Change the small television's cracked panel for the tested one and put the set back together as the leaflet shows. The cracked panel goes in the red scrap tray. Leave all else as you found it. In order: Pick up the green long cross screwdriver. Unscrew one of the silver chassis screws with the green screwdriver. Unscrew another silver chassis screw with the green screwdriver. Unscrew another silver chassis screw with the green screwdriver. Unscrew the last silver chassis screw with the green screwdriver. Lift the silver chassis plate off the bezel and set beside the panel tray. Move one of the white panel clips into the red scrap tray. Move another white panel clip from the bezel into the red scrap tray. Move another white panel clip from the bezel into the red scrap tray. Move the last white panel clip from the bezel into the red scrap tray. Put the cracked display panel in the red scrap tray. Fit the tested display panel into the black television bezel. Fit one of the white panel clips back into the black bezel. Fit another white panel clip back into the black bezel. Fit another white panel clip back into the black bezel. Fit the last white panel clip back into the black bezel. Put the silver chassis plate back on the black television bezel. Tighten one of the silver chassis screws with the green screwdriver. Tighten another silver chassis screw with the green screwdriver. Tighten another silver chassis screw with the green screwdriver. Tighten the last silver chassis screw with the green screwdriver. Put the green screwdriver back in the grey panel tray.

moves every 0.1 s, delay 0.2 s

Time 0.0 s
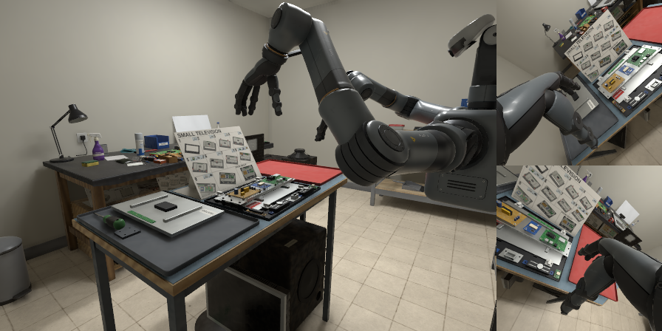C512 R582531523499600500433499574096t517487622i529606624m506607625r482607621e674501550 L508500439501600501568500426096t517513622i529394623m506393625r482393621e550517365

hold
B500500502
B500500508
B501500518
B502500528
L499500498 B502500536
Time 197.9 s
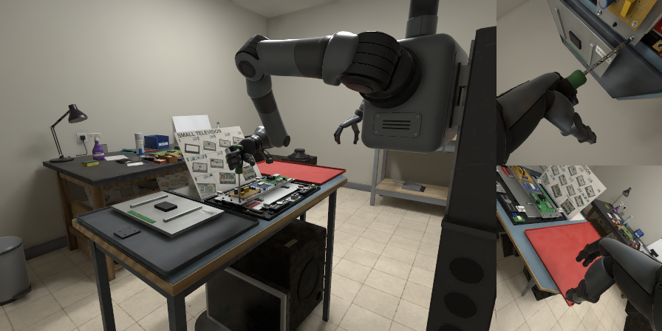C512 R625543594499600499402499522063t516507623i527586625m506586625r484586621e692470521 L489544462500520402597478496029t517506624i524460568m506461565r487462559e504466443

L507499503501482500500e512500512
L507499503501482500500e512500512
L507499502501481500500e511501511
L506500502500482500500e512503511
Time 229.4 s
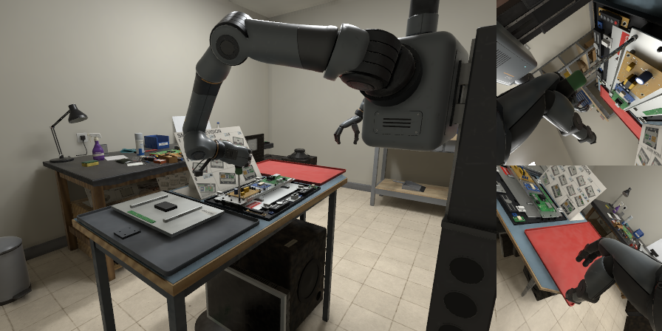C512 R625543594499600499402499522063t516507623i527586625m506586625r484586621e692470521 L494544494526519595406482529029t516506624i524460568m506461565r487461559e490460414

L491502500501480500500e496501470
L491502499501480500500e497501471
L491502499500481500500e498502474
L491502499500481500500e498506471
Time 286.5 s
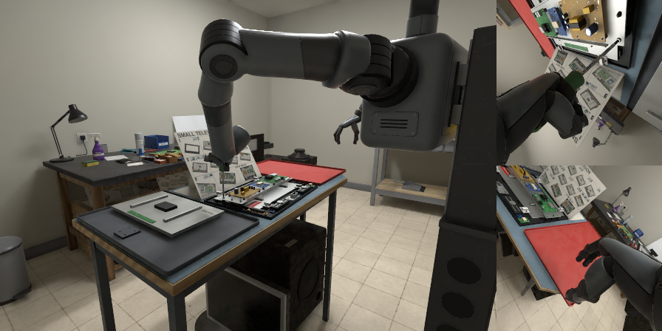C512 R625543594499600499403499523063t516507623i527586625m506586625r484586621e691466522 L459546500412523542452463421000t523465594i525458569m506461566r487464560e486471391

L496500492500480502500e500499520
L497500491500480502500
L497500491500480501500
L497500491500480501500
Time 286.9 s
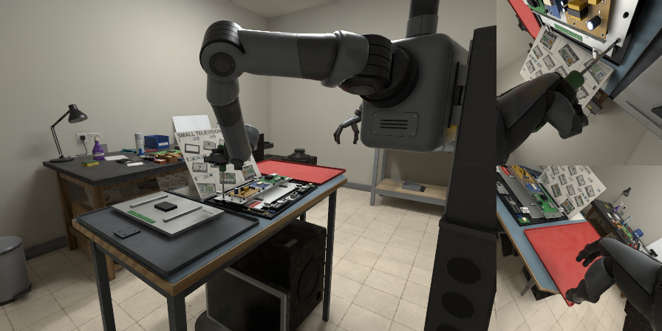C512 R625543594499600500403499522063t516507623i527586625m506586625r484586621e691466522 L457546495404523515477462411000t523465594i525458569m506461566r487464560e486469398

L498499490500480501500
L499499491500480502500
L500499492500480502500
L500499492500480501500e502505520
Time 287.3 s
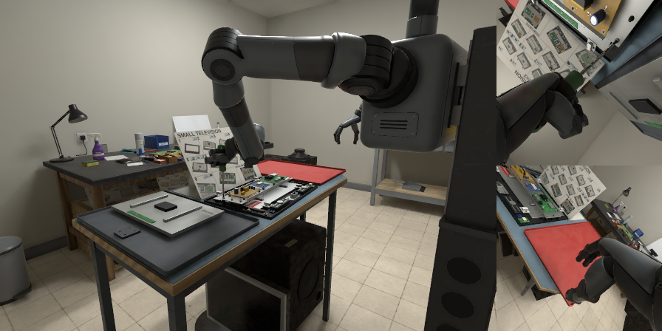C512 R625543594499600499403499523063t516507623i527586625m506586625r484586621e691466522 L456546490404523487503461408000t523465594i525458569m506461566r487464560e486471404

L501499491500480501500e503505520
L502499492500480501500e503507519
L503499492500481501500e504508518
L504499492500481501500e504505518
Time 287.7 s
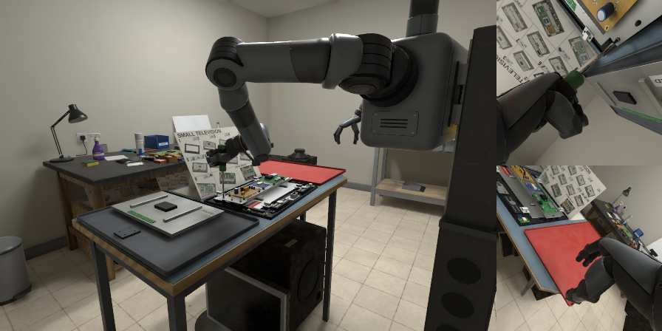C512 R625543594499600499403499523063t516507623i527586625m506586625r484586621e691465522 L457546485411522460530462413000t523465594i525458569m506461566r487464560e487473412

L504499492500481500500e505503519
L504499492500481500500e505505516
L504499493500481501500e505508515
L505501493500481501500e505511515
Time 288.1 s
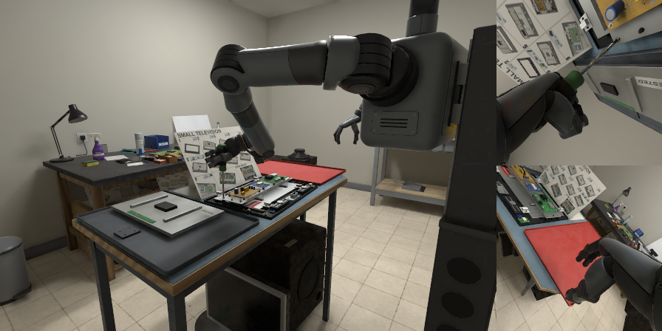C512 R625543595499600499403499523063t516507623i527586625m506586625r484586621e691465522 L460546481426522436554462425000t523465594i525458569m506461566r487464560e489476420

L506501493500481500500e506509514
L505501495499484500500e505508511
L503500497499488500500
L502500498500493500500
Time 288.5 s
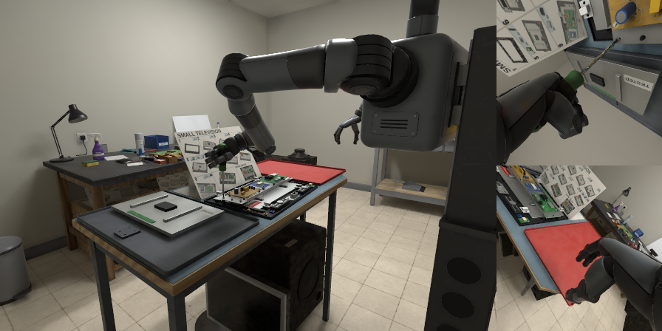C512 R625543595499600499403499523063t516507623i527586625m506586625r484586621e691466522 L463546477447522418573462443000t523465594i525458569m506461566r487464560e491479426

hold
L500500499
hold
hold
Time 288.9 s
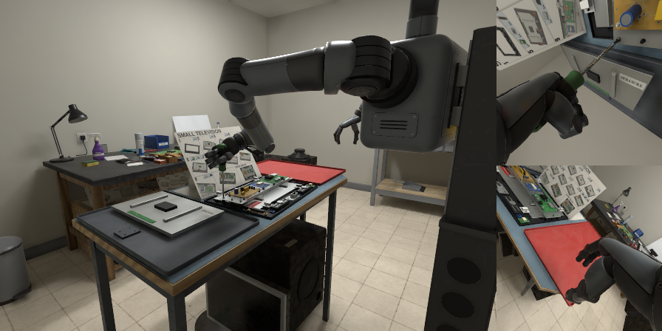C512 R625543594499600499403499523063t516507623i527586625m506586625r484586621e691466522 L464546476455523414577462449000t523465594i525458569m506461566r487464560e492481428

L499497500499501501500
L498494501499504501500
L496494503500510500500
L495496505500516500500
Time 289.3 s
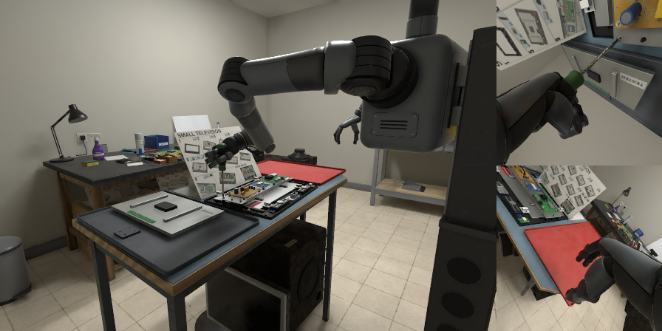C512 R625543594499600499403499523063t516507623i527586625m506586625r484586621e691466522 L464545476453522414577462448000t523465594i525458569m506461566r487464560e492481428

L495498505500519500500
L495499506500519500500
L495499507500519500500
L495498508500519500500e496488486
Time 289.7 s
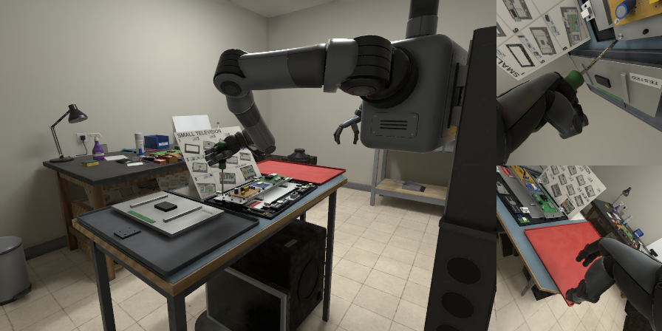C512 R625543594499600499403499522063t516507623i527586625m506586625r484586621e691466522 L461544479434521428562462432000t523465594i525458569m506461566r487464560e490477424

L496498508501519500500e496488485
L496499508501519499500e497490485
L497501508500519499500
L497501507500519500500
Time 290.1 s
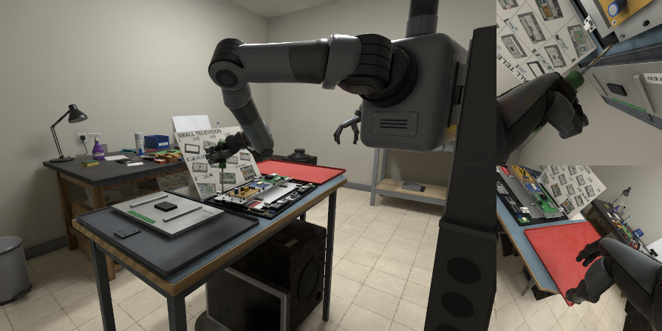C512 R625543594499600499403499522063t516507623i527586625m506586625r484586621e691466522 L458543484416521450540462417000t523465594i525458569m506461566r487464560e488473418

L497500507500519500500
L498499508500519500500
L499499508500519500500
L500499509500519499500
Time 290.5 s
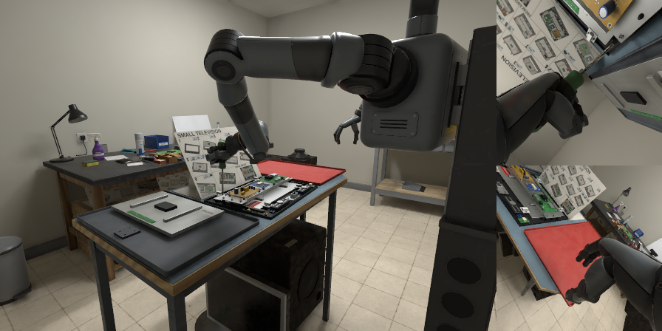C512 R625543594499600499403499523063t516507623i527586625m506586625r484586621e691466522 L456543488405521476515462409000t523465594i525458569m506461566r487464560e487470410

L501500508500519499500e499494482
L501501508501519500500e500495484
L501501508501519500500
L502500508500519499500
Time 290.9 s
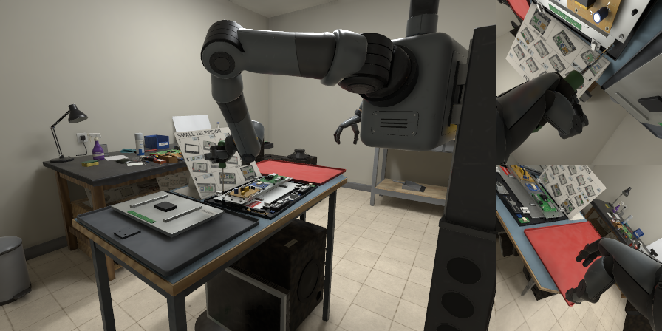C512 R625543594499600499403499522063t516507623i527586625m506586625r484586621e691465522 L457543493402521503488462408000t523465594i525458569m506461566r487465560e486468402

L503499509500519499500
L503500509500519500500
L504499508500519500500
L504498507501519499500
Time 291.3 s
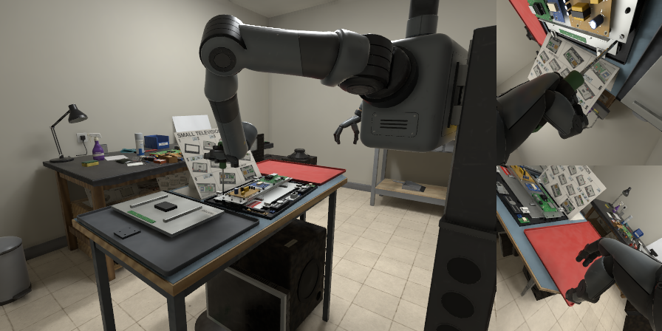C512 R625543594499600499403499523063t516507623i527586625m506586625r484586621e691466522 L458544498407522531463462415000t523465594i525458569m506461566r487465560e486467396

L504499506501518499500
L505500506500518499500
L505500506500515499500e501518486
Re500499500 L502500503500510500500e501511492
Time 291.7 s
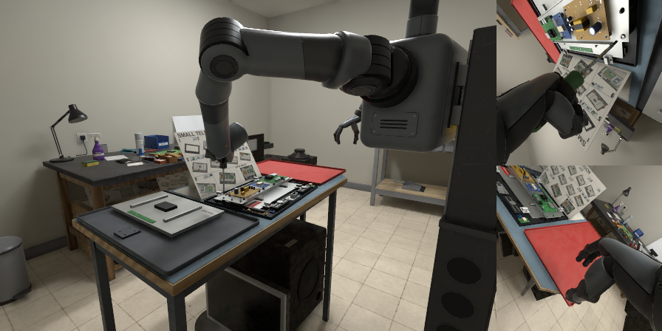C512 R625543594499600499403499523063t516507623i527586625m506586625r484586621e691466522 L461543502420521556441462429000t523465594i525458569m506461566r487465560e487471389

L502499502500508500500e500497501
L501500503500507500500e499483510
L502500504499508500500e499476518
L506499504499512499500e501469523
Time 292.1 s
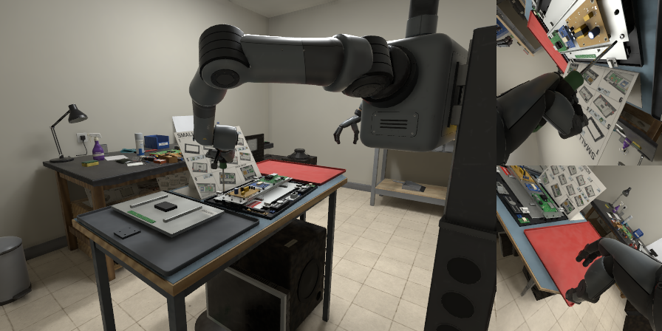C512 R625543594499600499403499523063t516507623i527586625m506586625r484586621e691466522 L462543504429521568431462439000t523465594i525458569m506461566r487465559e487475385

L507500503499516499500e503468527
L508500503499518499500
L508500504499519500500
L508500503499519500500
